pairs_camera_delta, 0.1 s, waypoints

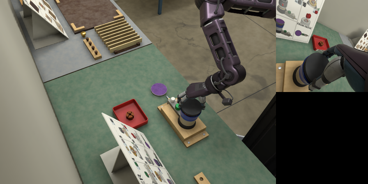R 201 52 876, 1 63 77, -98 -14 13, 71, tips 12 -2 105, 19 82 105, 4 81 105, -8 36 47, -18 35 43. Base. Camera 861, 0 -63 -78

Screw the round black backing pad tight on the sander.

position x=-2 y=+0 z=-1 rotation rx=+0.7 ry=+17.8 rz=+22.8 grip=-14 thumb thumb_x=+5 thumb_y=+13 thumb_z=+2 index index_x=+0 index_y=-10 index_z=+1 middle middle_x=+1 middle_y=-7 middle_z=+0 ring ring_x=+0 ring_y=-1 ring_z=+0 little little_x=+1 little_y=-1 little_z=+2 | base forward=+0 left=+0 turn_left=+0.0
